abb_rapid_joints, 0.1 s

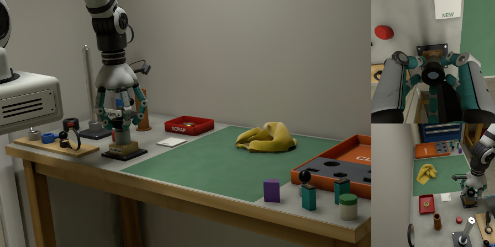R joints -26 34 115 1 31 167, 487 210 89, 0 1 -100, -78 -62 0, 55, tips 0 -36 146, 35 -11 146, 21 29 146, -21 29 146, -34 -11 146. Torso joints 780. Base. Camera -351 -1066 469, 61 75 -25, 76 -65 -8
MoveAbsJ [-25.8,34.1,114.7,0.7,31.0,167.0], vmax, fine, tool0;
g_MoveTo 55.1;
Set_thumb [0.0,-35.7,145.8];
Set_index [34.7,-10.8,146.0];
Set_middle [20.6,29.0,145.8];
Set_ring [-20.6,28.9,146.1];
Set_little [-34.2,-10.8,146.3];
Set_torso [779.9];
Set_base [0.0,0.0,0.0];

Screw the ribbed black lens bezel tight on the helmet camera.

MoveAbsJ [-25.8,34.0,114.6,0.6,31.2,157.0], vmax, fine, tool0;
g_MoveTo 57.7;
Set_thumb [0.0,-37.0,146.6];
Set_index [36.1,-11.5,146.4];
Set_middle [21.8,30.0,146.8];
Set_ring [-21.3,29.7,146.4];
Set_little [-34.8,-10.9,145.8];
